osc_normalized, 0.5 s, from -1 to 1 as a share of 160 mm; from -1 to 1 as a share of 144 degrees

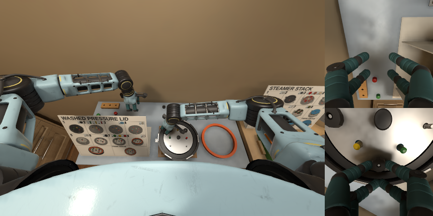R 345 -36 88, 5 6 -100, -75 67 1, 19, tips 19 -18 130, 19 18 130, -19 5 126, -19 -5 126. L 460 171 156, 0 0 -100, -100 3 0, 34, tips 18 25 131, 19 -25 131, -19 -25 131, -19 25 131. Base. Head 0 60. Camera 122 1 729, 49 0 -87, 0 -100 0

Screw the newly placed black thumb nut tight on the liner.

[0.017, -0.112, 0.007, -0.001, 0.000, -0.416, 0.85, 0.000, -0.154, 0.068, 0.000, 0.218, 0.131, 0.000, 0.134, 0.079, 0.000, -0.129, 0.079, 0.000, 0.000, 0.000, 0.000, 0.000, 0.000, 0.39, 0.000, 0.000, 0.000, 0.000, 0.000, 0.000, 0.000, 0.000, 0.000, 0.000, 0.000, 0.000, 0.000, 0.000, 0.000, 0.000, 0.000]
